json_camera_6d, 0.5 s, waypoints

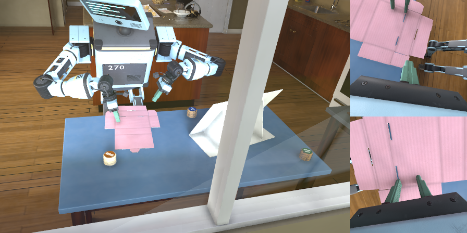R -307 4 1578, 17 80 57, 25 53 -81, 40. L -115 -97 1658, -55 76 33, -24 -53 81, 0. Base. Camera 882, 8 -84 -53
{"right": {"position": [-0.307, 0.004, 1.578], "rotation": [0.954, -0.280, 0.107, 0.247, 0.529, -0.812], "gripper": 0.040}, "left": {"position": [-0.115, -0.097, 1.658], "rotation": [-0.796, -0.368, -0.480, -0.245, -0.530, 0.812], "gripper": 0.000}, "base": [0.000, 0.000, 0.000]}

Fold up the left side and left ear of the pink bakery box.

{"right": {"position": [-0.289, 0.012, 1.564], "rotation": [0.963, -0.259, 0.075, 0.207, 0.534, -0.820], "gripper": 0.040}, "left": {"position": [-0.115, -0.098, 1.658], "rotation": [-0.797, -0.367, -0.480, -0.246, -0.528, 0.813], "gripper": 0.000}, "base": [0.000, 0.000, 0.000]}
